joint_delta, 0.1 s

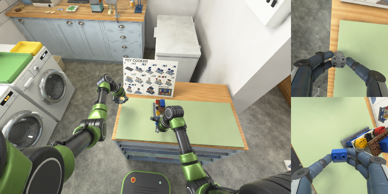R joints -18 -3 104 24 -107 31, 463 -46 111, 43 20 -88, 89 -27 38, 28, tips 0 -22 145, 12 22 146, -12 22 147. L joints 9 28 57 39 -92 81, 625 240 80, 0 0 -100, 3 -100 -1, 24, tips 0 21 145, 12 -21 146, -12 -19 146. Torso joints 820. Base. Camera 105 7 934, 56 5 -83, 9 -100 0

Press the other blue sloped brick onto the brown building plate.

R524508502551501595485t500505499i500495499m500494499 L500500500500500500485t500493498i500508498m500506498 B500500500
